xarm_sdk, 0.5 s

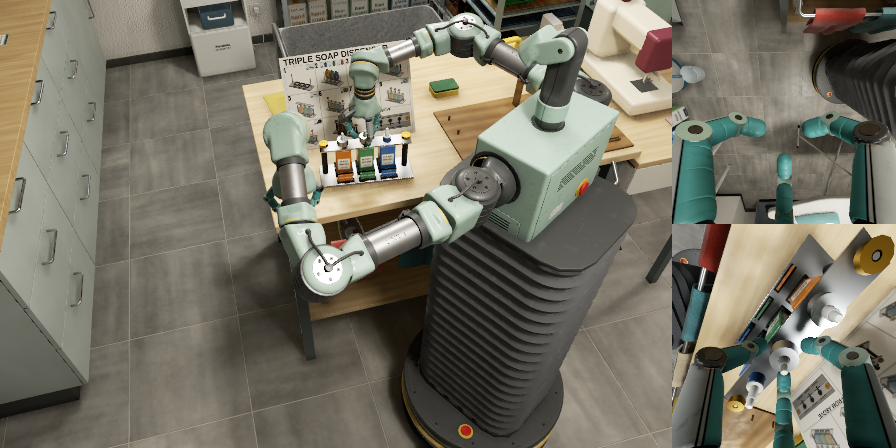R 562 6 143, 0 0 -100, 87 -49 0, 44, tips 0 -30 147, 26 15 146, -26 14 146. L 321 460 314, 0 0 -100, 0 -100 0, 44, tips 0 30 132, 26 -15 133, -26 -15 133. Base. Camera -389 962 1231, 51 -44 -74, -69 -73 -4
right.set_servo_cartesian([562.4, 6.4, 142.7, 180.0, 0.0, 60.9])
right.set_gripper_position(261)
right.move_thumb(0.0, -30.1, 146.8)
right.move_index(26.1, 14.9, 146.3)
right.move_middle(-25.6, 14.4, 146.3)
left.set_servo_cartesian([320.7, 459.9, 314.3, 179.8, 0.0, -0.2])
left.set_gripper_position(263)
left.move_thumb(0.0, 30.0, 132.3)
left.move_index(26.1, -14.7, 132.6)
left.move_middle(-26.3, -14.6, 132.8)
base.move(0.0, 0.0, 0.0)

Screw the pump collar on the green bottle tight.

right.set_servo_cartesian([563.1, 6.4, 140.2, 180.0, 0.1, 53.8])
right.set_gripper_position(86)
right.move_thumb(0.0, -13.9, 142.4)
right.move_index(10.1, 5.4, 140.9)
right.move_middle(-9.0, 4.8, 141.0)
left.set_servo_cartesian([320.5, 460.1, 314.2, 179.9, -0.1, -0.2])
left.set_gripper_position(261)
left.move_thumb(0.0, 29.5, 132.3)
left.move_index(26.2, -14.8, 132.5)
base.move(0.0, -0.1, 0.0)
